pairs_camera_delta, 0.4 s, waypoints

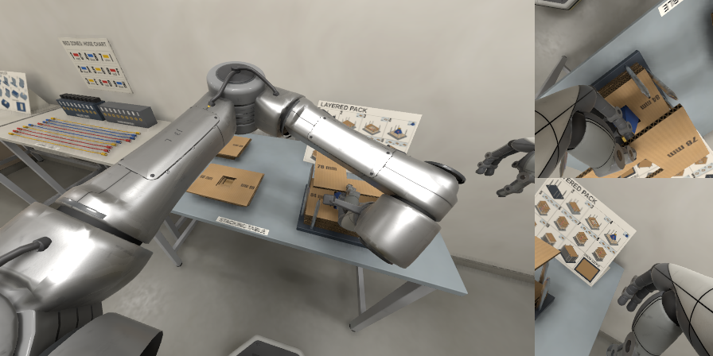R 548 5 431, 1 69 72, 33 -68 65, 56, tips 13 15 134, 26 87 135, 7 87 135, -11 43 71. L 217 39 477, 29 -58 76, 1 -79 -61, 2, tips 17 -38 134, 26 -56 134, 6 -56 135, -11 -46 60. Base. Head 14 41. Camera 554, 0 -75 -66

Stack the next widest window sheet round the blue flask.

R: position x=-2 y=-1 z=+1 rotation rx=-0.1 ry=+0.1 rz=-0.1 grip=+1 thumb thumb_x=+0 thumb_y=+0 thumb_z=+0 index index_x=+0 index_y=+0 index_z=+0 middle middle_x=+0 middle_y=-1 middle_z=+0 ring ring_x=+0 ring_y=+0 ring_z=+0 | L: position x=+13 y=+4 z=-7 rotation rx=+0.4 ry=+0.8 rz=+0.5 grip=-2 thumb thumb_x=-4 thumb_y=-21 thumb_z=-9 index index_x=-2 index_y=+6 index_z=-3 middle middle_x=-1 middle_y=+7 middle_z=-3 ring ring_x=+0 ring_y=+1 ring_z=+1 | base forward=+5 left=+12 turn_left=+0.8 | head pan=-0.1 tilt=+0.0
